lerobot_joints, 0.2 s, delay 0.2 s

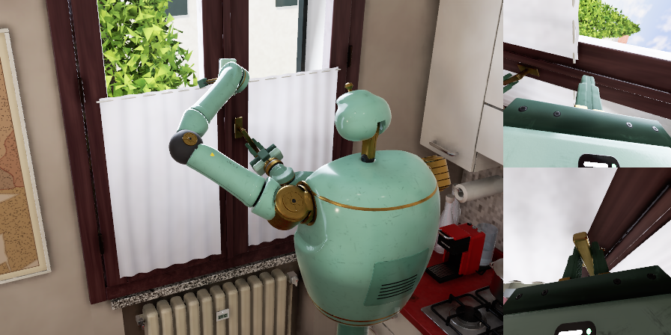R joints 61 3 -77 80 -28 -72 80, 600 80 1561, 93 19 30, 0 85 -53, 18. L joints 133 50 -95 102 -128 67 119, 545 211 1849, 94 -21 -27, 25 -13 96, 0. Torso joints 755. Camera -1183 898 2423, 82 -38 -44, -42 -91 0
{"right_j1.pos": 60.9, "right_j2.pos": 2.5, "right_j3.pos": -77.5, "right_j4.pos": 79.9, "right_j5.pos": -28.2, "right_j6.pos": -72.1, "right_j7.pos": 80.4, "right_grip.pos": 16, "left_j1.pos": 133.1, "left_j2.pos": 49.9, "left_j3.pos": -95.0, "left_j4.pos": 101.6, "left_j5.pos": -127.7, "left_j6.pos": 67.1, "left_j7.pos": 118.5, "left_grip.pos": 0, "t1.pos": 755.1}

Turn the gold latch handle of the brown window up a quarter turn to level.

{"right_j1.pos": 67.3, "right_j2.pos": 9.8, "right_j3.pos": -81.2, "right_j4.pos": 87.9, "right_j5.pos": -17.8, "right_j6.pos": -68.6, "right_j7.pos": 61.8, "right_grip.pos": 0, "left_j1.pos": 133.1, "left_j2.pos": 50.0, "left_j3.pos": -95.0, "left_j4.pos": 101.6, "left_j5.pos": -127.7, "left_j6.pos": 67.1, "left_j7.pos": 118.5, "left_grip.pos": 0, "t1.pos": 755.0}
